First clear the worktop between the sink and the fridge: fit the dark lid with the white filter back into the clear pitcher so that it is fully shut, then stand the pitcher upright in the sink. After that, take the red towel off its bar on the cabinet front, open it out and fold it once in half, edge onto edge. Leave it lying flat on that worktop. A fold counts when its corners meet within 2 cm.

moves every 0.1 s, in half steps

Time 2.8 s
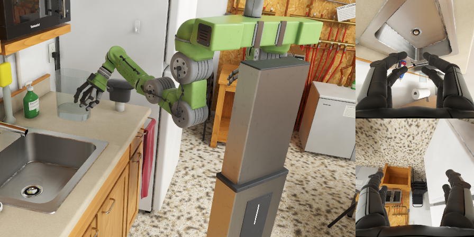C524 R607647713498583556400500498126t518426647i518574647m482574647r482426647e605645619 L415653604449576459565503424032t518524647i518476646m482476646r482524646e497618573

R533506504500510500500 L536502563491532511500
R516502500 L537500568494534513500
L538500570496534515500
L538502570496534515500
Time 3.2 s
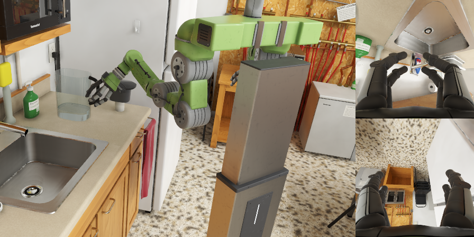C524 R610648713500583556400500501126t518426647i518574647m482574647r482426647e606645619 L423653620433568470544504410032t518524647i518476646m482476646r482524646e504623574

L538502570496536515500
L538502570497536513500
L539502572498534514500
L538502570498534514500
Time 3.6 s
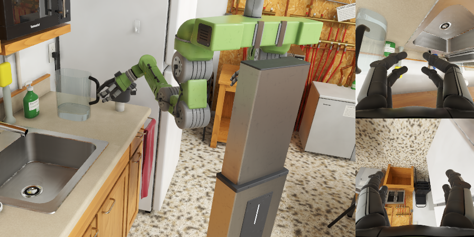C524 R610648713500583556400500501126t518426647i518574647m482574647r482426647e606645619 L430654637421560487519504402032t518524647i518476646m482476646r482524646e510627574

L538502570496536515500
L536502569496536515500
L535504568498534514500
L520504566500534516500
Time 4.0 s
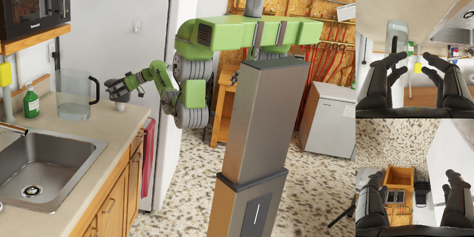C524 R610648713500583556400500501126t518426647i518574647m482574647r482426647e606645619 L438654653414551507493502400032t518524647i518476646m482476646r482524646e514631575

L503506562500534516500
L488508552502532517500
L474508541503528515500
L470508527504522511500
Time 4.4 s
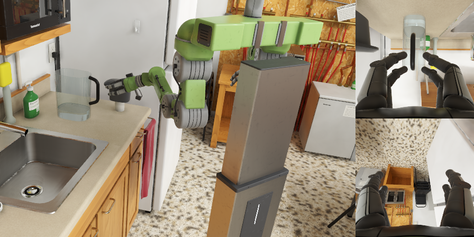C524 R610648713500583556400500501126t518426647i518574647m482574647r482426647e606645619 L434656665412541526472500404032t518524647i518476646m482476646r482524646e514635575

L474506515504516508500
L483504504
L491500498
hold
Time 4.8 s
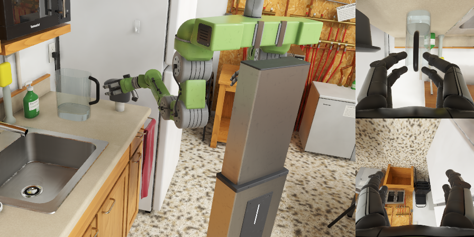C524 R610648713500583556400500501126t518426647i518574647m482574647r482426647e606645619 L431657667413538530467500406032t518524647i518476646m482476646r482524646e513636575

Le498528499
hold
hold
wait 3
R501496496 L501498496
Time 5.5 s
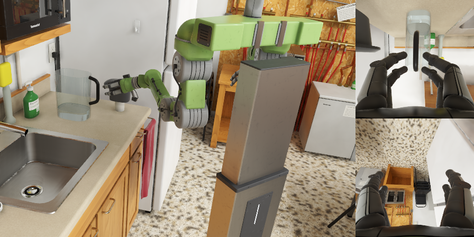C524 R610648713500583556400500501126t518426647i518574647m482574647r482426647e606645619 L431657666413538531467500406032t518524647i518476646m482476646r482524646e512638575

L499498494
R501498496 Le500514497
L500498497
hold
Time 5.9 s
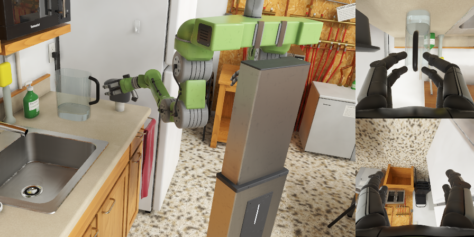C524 R610647713500583556400500501126t518426647i518574647m482574647r482426647e606645619 L431657666413538531467500406032t518524647i518476646m482476646r482524646e513639575

L498500499
L492502501
L482506503502502501500
L467512509
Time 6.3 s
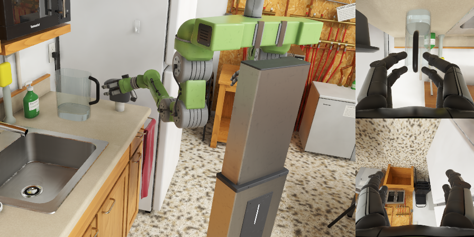C524 R610647713500583556400500501126t518426647i518574647m482574647r482426647e606645619 L429658667413538531467500406032t518524647i518476646m482476646r482524646e512639575

L454518511
L450518513
L453518513
L461516512
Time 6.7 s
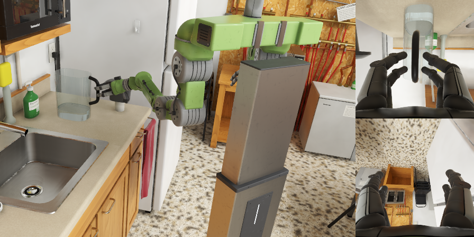C524 R610647713500583556400500501126t518426647i518574647m482574647r482426647e606645619 L420661670413537531466500406032t518524647i518476646m482476646r482524646e507639580

L470512508
L481508505
L489504501
hold
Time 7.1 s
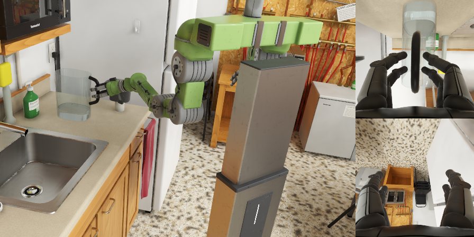C524 R610647713500583556400500501126t518426647i518574647m482574647r482426647e606645619 L414664672413537531466500406032t518524647i518476646m482476646r482524646e504639583

hold
L500498497t500499500
Lt500494500i500506500m500506500r500495500
Lt500488500i500511500m500511500r500489500
Lt500488500i500512500m500512500r500489500
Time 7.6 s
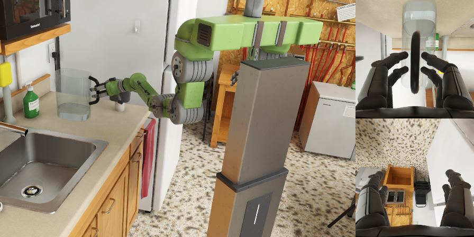C524 R610647713500583556400500501126t518426647i518574647m482574647r482426647e606645619 L414664672413537531466500406022t518518647i518480647m482480647r482520646e504639583

Lt500497499i500504499m500504499r500496499
Lt500489496i500516494m500516494r500484494
Lt500498500i500503500m500503500r500497500
Lt500493498i500509497m500509497r500491497
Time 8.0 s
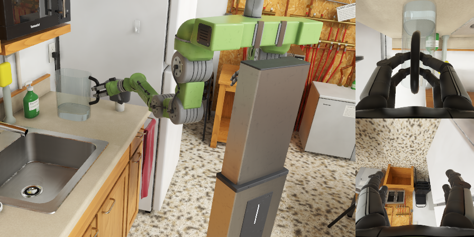C524 R610647713500583556400500501126t518426647i518574647m482574647r482426647e606645619 L414664672413537531466500406006t518511646i518489645m482492644r482509644e504639583

L501498498t500487494i500518491m500514493r500486493
Lt500484492i500521488m500518490r500482490
L501498498t500488494i500516492m500512494r500488494
Lt500492497i500511496m500511496r500490496
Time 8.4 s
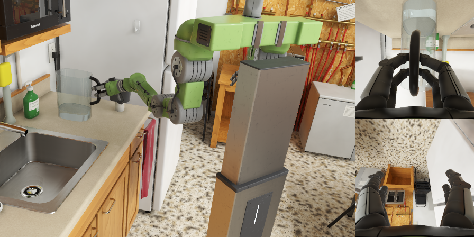C524 R610647713500583556400500501126t518426647i518574647m482574647r482426647e606645619 L413664672413537531466500406000t518506644i518495643m482495643r482506643e504638583

Lt500494498i500509497m500509497r500492497
Lt500505502i500493503m500495503r500505503
L500498497t500502501i500499501m500498501r500501501
Lt500498499i500503499m500503499r500496499
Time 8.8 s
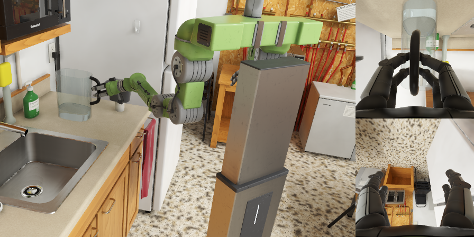C524 R610647713500583556400500501126t518426647i518574647m482574647r482426647e606645619 L414664672413537532466500406001t518509646i518492645m482492645r482508645e504638583

Lt500502501i500498501m500497501r500502501
hold
hold
Li500498501r500502501
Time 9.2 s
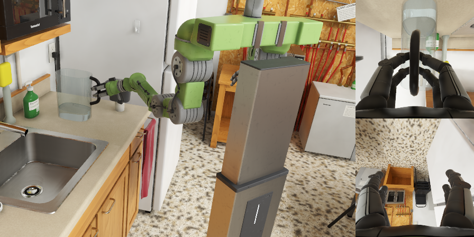C524 R610647713500583556400500501126t518426647i518574647m482574647r482426647e606645619 L413664672413537531466500406004t518510646i518491646m482490646r482509646e504638583

hold
L504498495
L513498490
L527498483500498500500
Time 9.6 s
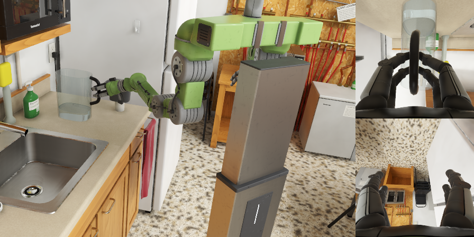C524 R610648713500583556400500501126t518426647i518574647m482574647r482426647e606645619 L415664671413537532466500406005t518510646i518489647m482490646r482510646e504639582

L544500472500496500500
L561500465500496500500
L570500462500496500500i500504498
L572498464500494500500t500496498i500506497
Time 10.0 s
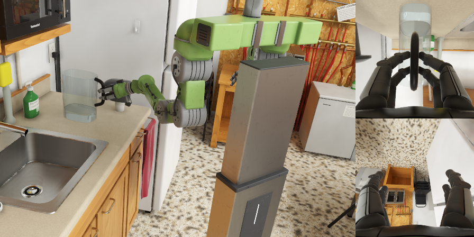C524 R610647713500583556400500501126t518426647i518574647m482574647r482426647e606645619 L426664665412537530468500405014t518514648i518484648m482490646r482510646e511642575

L567498467t500495498i500508497
L557500475500496500500t500499498i500504497m500496500r500505500
L542500481500496500500t500506498i500497497m500490499r500511499
L526500488t500513498i500490498m500484499r500517499
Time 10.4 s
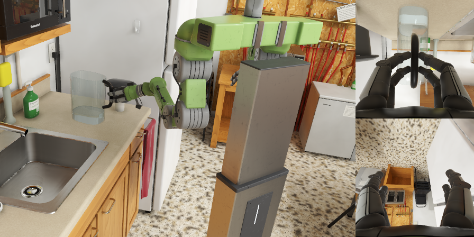C524 R610647713500583556400500501126t518426647i518574647m482574647r482426647e606645619 L438664660411537527471500404013t518515646i518486646m482484647r482516647e516644569

Li500488500m500485498r500515499
L501500498t500507501i500491501m500492500r500507500
Lm500499500r500501500
L497500497m500503501r500498501
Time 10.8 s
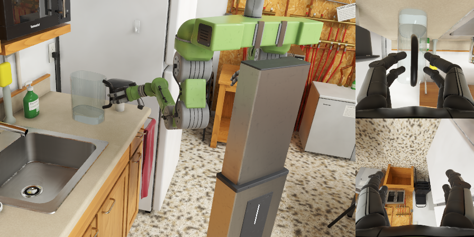C524 R610648713500583556400500501126t518426647i518574647m482574647r482426647e606645619 L439664660411537527471500404036t518527646i518475646m482471646r482528646e516644569

Lr500498500
L504494495
L518486494r500499500
L533476488
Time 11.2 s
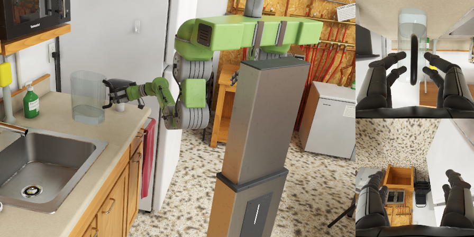C524 R610647713500583556400500501126t518426647i518574647m482574647r482426647e606645619 L440663659411537527471500404036t518526647i518474646m482474647r482526646e517644568

L548464483
Re500502500 L552462481e515484482
L541470485
L526480491
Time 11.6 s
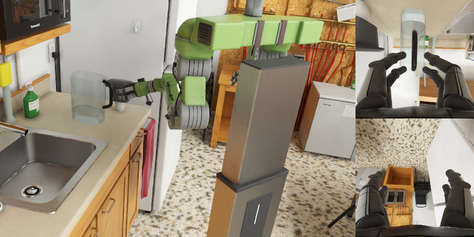C524 R610647713500583556400500501126t518426647i518574647m482574647r482426647e606645619 L450656656411537527471501404036t518526647i518474646m482474647r482526647e520641564

hold
hold
hold
hold
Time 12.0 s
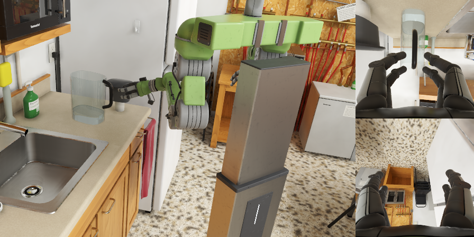C524 R610648713500583556400500501126t518426647i518574647m482574647r482426647e606645619 L451655656411537527471500404036t518526647i518474646m482474647r482526647e520641564

L501498496t500502500i500497501m500498500r500502500
Lt500518502i500481503m500482502r500518502
Lt500545498i500457499m500454498r500546498
Lt500557490i500437488m500439489r500561489
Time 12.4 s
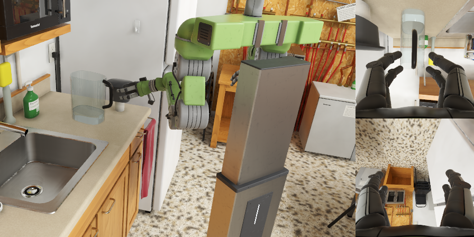C524 R610647713500583556400500501126t518426647i518574647m482574647r482426647e606645619 L452655656411537527471500404072t518545649i518457649m482457649r482543649e520641563

Lt500554480i500442481m500444482r500556482
Lt500534481i500461481m500462481r500538481
Lt500517489r500519488
Lt500510493
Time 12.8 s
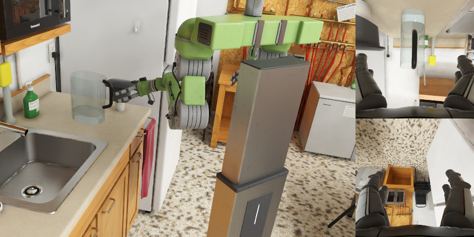C524 R610648713500583556400500501126t518426647i518574647m482574647r482426647e606645619 L452655656411537527472500404126t518594634i518399630m482400631r482600630e520641563

Lt500507494i500498498
Lt500496503i500507505m500507505r500493505
L503496505500500497500t500489508i500509506m500508506r500492506
L507492516498502493500m500508506
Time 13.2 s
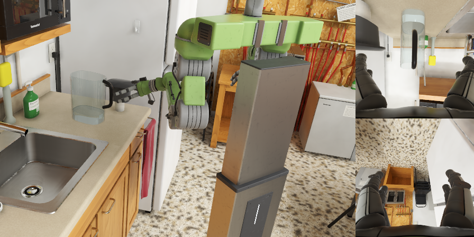C524 R610647713500583556400500501126t518426647i518574647m482574647r482426647e606645619 L452655656411538527471500404126t518597632i518403633m482403632r482597633e520641564

L510484535495502488500i500506503m500507504r500494503
L515478551493504484500i500505502r500495502
L521472569492506478500
L522472580492508472500
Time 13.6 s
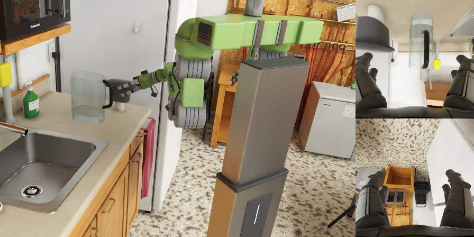C524 R610647713500583556400500501126t518426647i518574647m482574647r482426647e606645619 L455651667417549527469499405126t518590636i518410636m482410636r482591636e519635576

L514476587490508471500
L502486588489508473500
L491498589491510474500
L481512588492510475500
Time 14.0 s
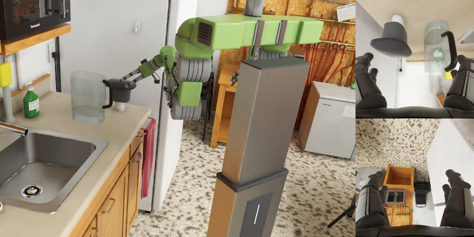C524 R610648713500583556400500501126t518426647i518574647m482574647r482426647e606645619 L456649687430566526464498407126t518590636i518411636m482410636r482590636e514623596

L476516582494510479500
L477516572495510481500
L482512553497508485500
L487508531498506490500
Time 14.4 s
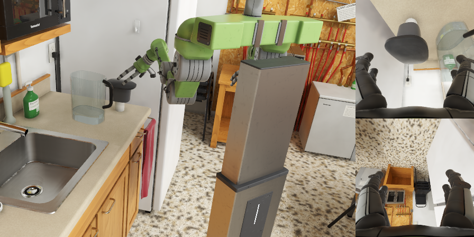C524 R610648713500583556400500501126t518426647i518574647m482574647r482426647e606645619 L452653704441577526459499409126t518590636i518411636m482410636r482590636e507611612

L494504513
hold
L498500496
L498502496501500498500
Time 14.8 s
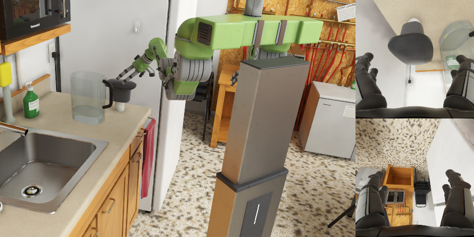C524 R610647713500583556400500501126t518426647i518574647m482574647r482426647e606645619 L451653706443578526457499410126t518590636i518411636m482410636r482590636e506609614

hold
hold
L496504499
L492510501
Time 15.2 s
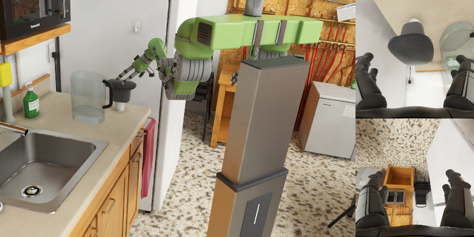C524 R610648713500583556400500501126t518426647i518574647m482574647r482426647e606645619 L451654706443578526457499410126t518590636i518411636m482410636r482590636e506609614

L483522504502502501500
L474534509
L469542513502502501500e483508514
Re500498500 L467542517503504503500e480510517
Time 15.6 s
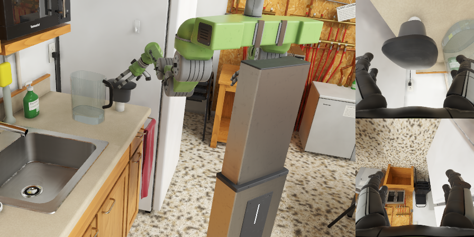C524 R610647713500583556400500501126t518426647i518574647m482574647r482426647e606646619 L447660708443578527457499410126t518590636i518411636m482410636r482590636e503610617

L471538513
L477526509t500499501m500502502r500499501
L487518503503502500500t500493505i500505504m500508505r500493505
L496506499t500488508i500510507m500513508r500488508
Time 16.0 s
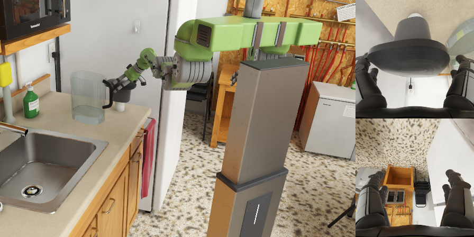C524 R610648713500583556400500501126t518426647i518574647m482574647r482426647e606645619 L441668712443577529455500411126t518589638i518411637m482412638r482589637e500610620

Lt500487508i500511507m500514508r500488508
Lt500489506i500508505m500512506r500488507
Lt500491503i500496498m500511503r500488504
Lm500510501r500495501
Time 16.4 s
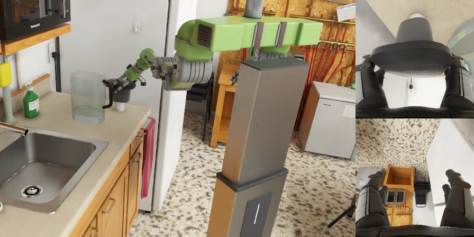C524 R610648713500583556400500501126t518426647i518574647m482574647r482426647e606645619 L441668712443577530455501411126t518574646i518418642m482427646r482577645e500610620

Lt500495501m500512501r500501500
Lt500497500m500501500r500504499
Lt500495500
Lt500501500i500509504m500509502r500494502
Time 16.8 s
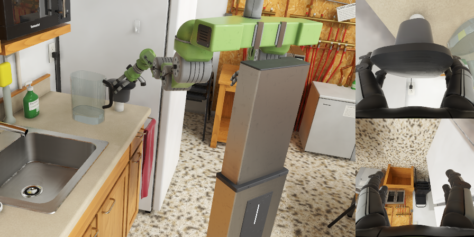C524 R610648713500583556400500501126t518426647i518574647m482574647r482426647e606645619 L441668712443577529455501411126t518568647i518414639m482432646r482578644e500610620

Lt500493504i500523510m500526503r500479507
Lt500485505i500534511m500536501r500468508
Lt500481505i500529508r500468508
Li500523506r500468507
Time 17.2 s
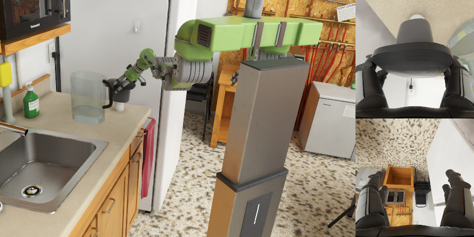C524 R610648713500583556400500501126t518426647i518574647m482574647r482426647e606645619 L441668712443577529455501411125t518567648i518427645m482436647r482575646e500610620

Lt500483504i500520506m500534501r500468507
Li500519506
Lr500468507
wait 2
L498492496
L499480494
L499460494
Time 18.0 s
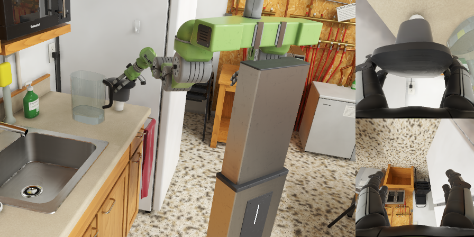C524 R610648713500583556400500501126t518426647i518574647m482574647r482426647e606645619 L441667712443577529455501411125t519567648i518426645m482436646r482575646e500610620

L498440493
L496420492
L495408488
L493398486
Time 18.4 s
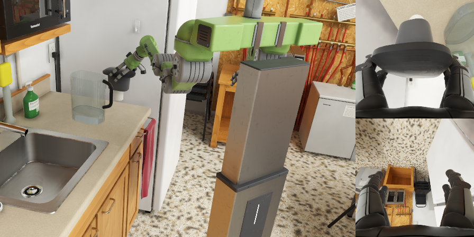C524 R610648713500583556400500501126t518426647i518574647m482574647r482426647e606645619 L440649711443577530455501411125t519567648i518426645m482436646r482575646e500606618

L492392485i500519506m500536501
L492390485
Re500498503 L492388485e492452506
L487392478
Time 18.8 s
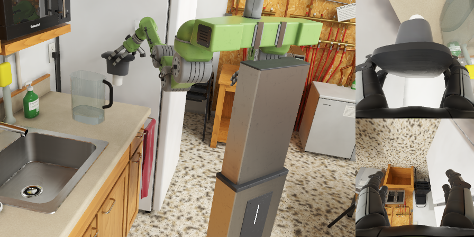C524 R610648713500583556400500501126t518426647i518574647m482574647r482426647e606645619 L438626708443577530455501411125t519567648i518426645m482436646r482575646e498597618

L480396471
L471408457
L461418447500500500500
L453440435500504500500i500518506
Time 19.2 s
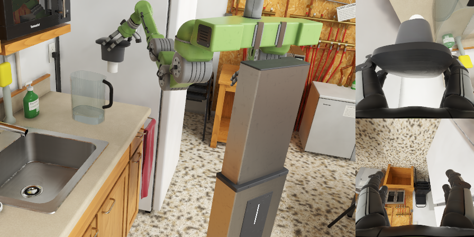C524 R610648713500583556400500501126t518426647i518574647m482574647r482426647e606645619 L432609701443577530454501411125t519567648i518426645m482436646r482575646e495589615

L443456424500506500500
L437478416500508500500
L432490412500510500500
L437498416497512500500e468516448
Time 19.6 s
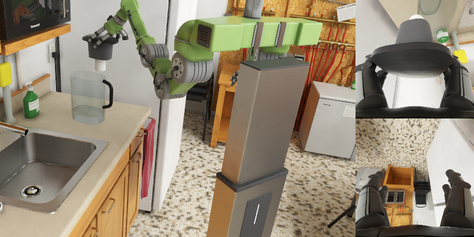C524 R610648713500583556400500501126t518426647i518574647m482574647r482426647e606645619 L418603682445576534448501415125t519567648i518426644m482436646r482575646e488593605

L446500427497510500500
L461500444500506500500
L474502463500504500500
L487500478t499484504i501517506m501537501
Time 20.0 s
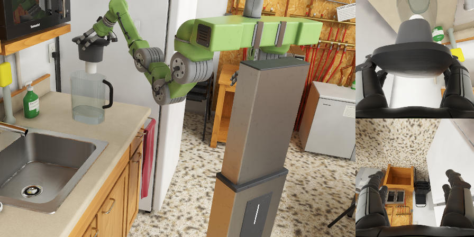C524 R610647713500583556400500501126t518426647i518574647m482574647r482426647e606645619 L410603671447577537443501418125t519567648i518426644m482436646r482575646e484596597

hold
L503498497500500500500
hold
hold
hold
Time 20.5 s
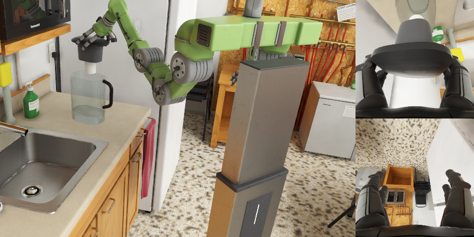C524 R610648713500583556400500501126t518426647i518574647m482574647r482426647e606645619 L410603671447577537443500418126t518567648i518425644m482436646r482575646e483596596

L496512499
L492528501
L486552504
L485570506
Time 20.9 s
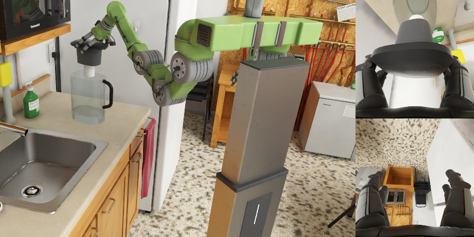C524 R610647713500583556400500501126t518426647i518574647m482574647r482426647e606645619 L408608672447577537443500418126t518567648i518425644m482436646r482575646e483600596

L487580503i501517506m501538501r501468507
L492580501
L498574499
L503564497
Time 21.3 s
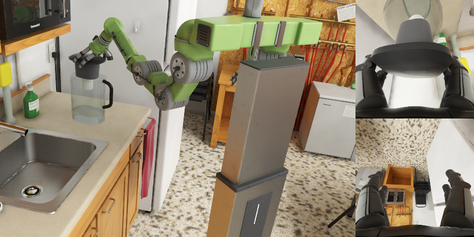C524 R610647713500583556400500501126t518426647i518574647m482574647r482426647e606645619 L406627673447577537443500418126t518567648i518425644m482436646r482575646e483610595

L503554497
L503544497
L503528497i501516505m501539501
L503518497
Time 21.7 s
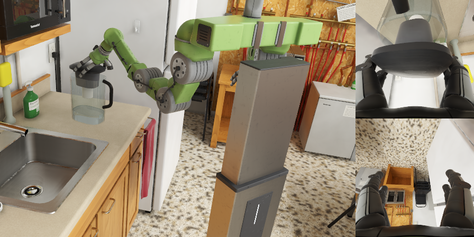C524 R610647713500583556400500501126t518426647i518574647m482574647r482426647e606645619 L406637673447577537443500418126t518567648i518425644m482436646r482575646e484616593

L500506497
hold
hold
L503498497
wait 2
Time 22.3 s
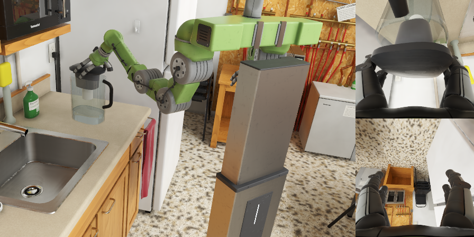C524 R610647713500583556400500501126t518426647i518574647m482574647r482426647e606645619 L406639673447577537443500418126t518567648i518425644m482436646r482574646e484617593

hold
L504496498
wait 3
L500500497
L503504497
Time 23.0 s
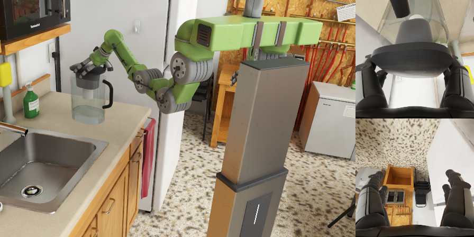C524 R610647713500583556400500501126t518426647i518574647m482574647r482426647e606645619 L406639673447577537443500418126t518567648i518425644m482436646r482574646e485617593

L504506495e501500498
L505508497e501500498
L505510497e501504498
L505512497e500506500
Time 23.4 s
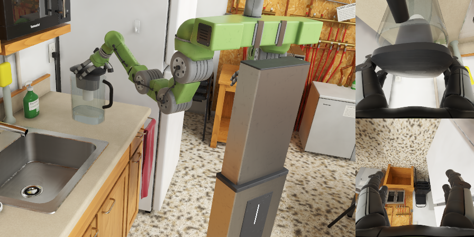C524 R610647713500583556400500501126t518426647i518574647m482574647r482426647e606645618 L407640672447577537443500418126t517568648i518426644m482436646r482575646e485618592

L504512498e498506499
L503510500e498504499
L503508500
L503506500
